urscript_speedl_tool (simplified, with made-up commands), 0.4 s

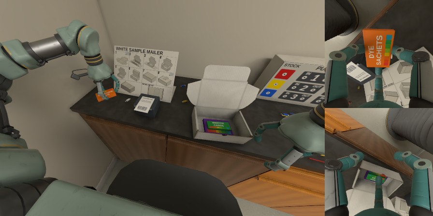R 324 320 128, 0 100 0, -97 0 23, 73, tips 0 -45 146, 39 22 146, -39 22 147. L -268 334 432, 0 100 0, -90 -1 44, 56, tips 0 36 146, 35 -19 146, -28 -16 145. Base. Head 13 46. Camera 486, 0 72 69, 100 0 0

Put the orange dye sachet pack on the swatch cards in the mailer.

right: speedl(in_tool([0.000, -0.001, 0.000, 0.00, 0.00, 0.00]), a=5)
right: rq_move(123)
right: set_thumb([0.000, 0.000, 0.000])
right: set_index([0.000, 0.000, 0.000])
right: set_middle([0.000, 0.000, 0.000])
left: speedl(in_tool([-0.049, -0.225, -0.009, 0.00, -0.01, 0.66]), a=5)
left: rq_move(181)
left: set_thumb([0.000, 0.000, 0.000])
left: set_index([0.000, 0.000, 0.000])
left: set_middle([-0.002, 0.000, 0.001])
set_base([0.000, 0.000, 0.000])
set_head([0.00, 0.00])
